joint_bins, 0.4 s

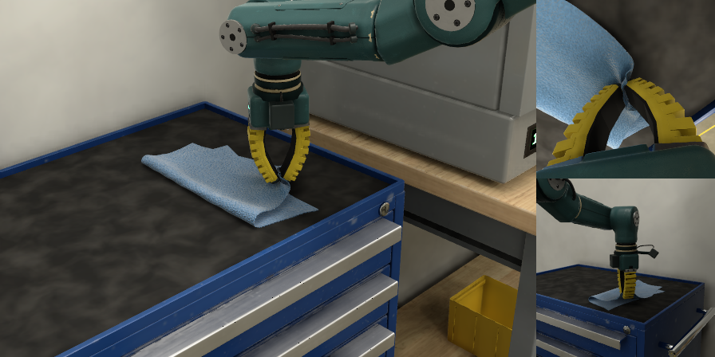R joints -12 -21 63 40 0 -81 48, 361 13 981, 0 -1 -100, -58 -81 0, 3. Torso joints 576. Camera -395 713 1498, 66 -60 -45, -67 -74 -2

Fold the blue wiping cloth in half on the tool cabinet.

110 101 137 145 129 130 201 14 128
